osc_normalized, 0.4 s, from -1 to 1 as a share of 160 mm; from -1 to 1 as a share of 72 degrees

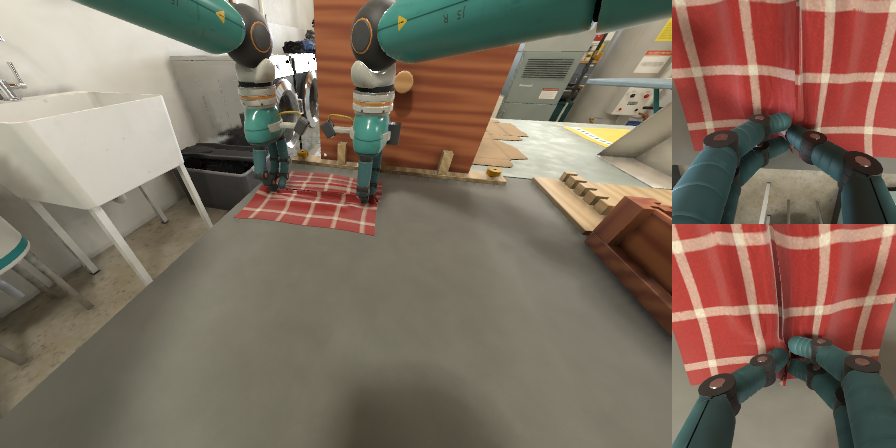R 574 -16 18, 2 0 -100, 98 -17 2, 0, tips 0 -5 146, 12 12 146, -12 9 147. L 608 171 18, 2 -1 -100, -98 18 -2, 0, tips 0 11 144, 12 -2 146, -12 -2 145. Base. Head 5 38. Camera 194 7 239, 79 7 -62, 9 -100 0

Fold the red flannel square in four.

[0.003, -0.001, 0.071, -0.001, 0.005, -0.006, 1.00, 0.000, 0.000, 0.000, 0.000, -0.011, -0.004, 0.000, -0.006, 0.000, -0.003, 0.004, 0.078, 0.000, 0.000, 0.000, 1.00, 0.000, -0.010, -0.007, 0.000, 0.006, 0.000, 0.000, 0.006, 0.000, 0.000, 0.000, 0.000, 0.000, 0.000]
